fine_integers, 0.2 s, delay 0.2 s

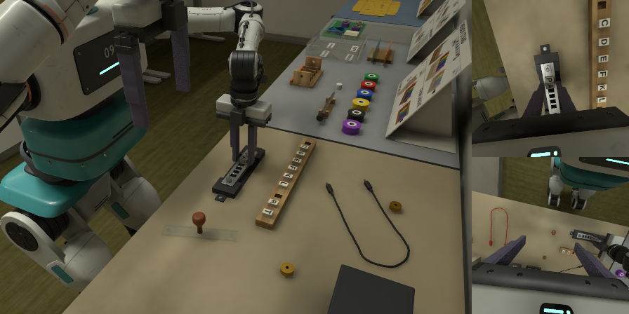R 347 -137 329, 0 0 -100, 0 100 0, 128. L 387 149 34, 0 0 -100, 100 -7 0, 32. Base. Camera 661 -628 613, -29 77 -57, 94 35 0
34662,-13723,32873,-2,31413,27,12800,38677,14910,3391,22949,21445,76,3154,0,0,0

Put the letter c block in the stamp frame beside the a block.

34661,-13719,32873,-4,31412,25,12800,38629,14889,3839,22943,21440,73,3612,-4,1,0
